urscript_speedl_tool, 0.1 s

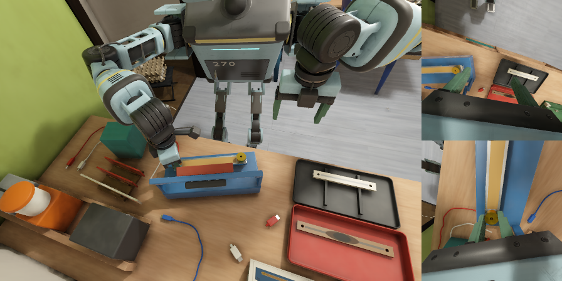R -168 526 284, 0 100 0, 33 0 -94, 27. L 173 401 330, 0 100 0, 97 0 -23, 90. Camera 624, -9 82 56, 99 11 0

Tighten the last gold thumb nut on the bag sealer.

speedl(in_tool([0.000, -0.004, 0.001, 0.01, 0.00, 1.25]), a=5) # right
rq_move(215) # right
speedl(in_tool([0.000, 0.000, 0.000, 0.00, 0.00, 0.00]), a=5) # left
rq_move(47) # left
